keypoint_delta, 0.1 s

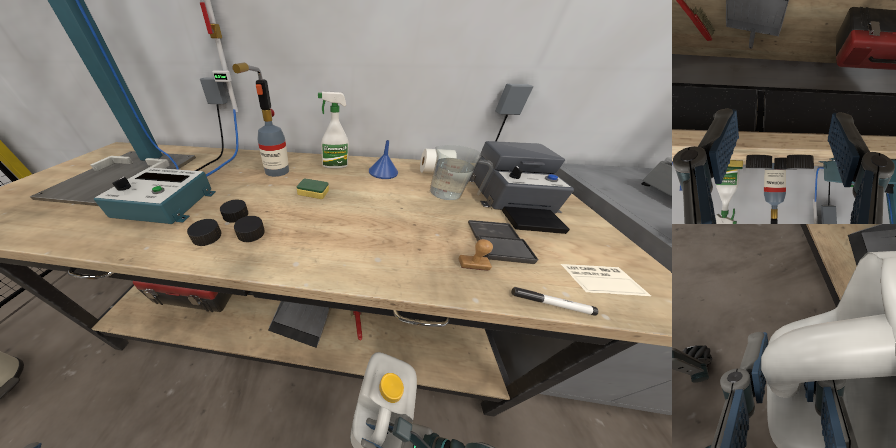R 78 649 83, -71 63 31, 39 -1 92, 23. L -328 383 23, 6 74 67, -100 -1 10, 66. Base. Camera 1286, 0 63 77, 100 0 0

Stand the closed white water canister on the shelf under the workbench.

R519539512522502546509502502 L500500500 B500500500
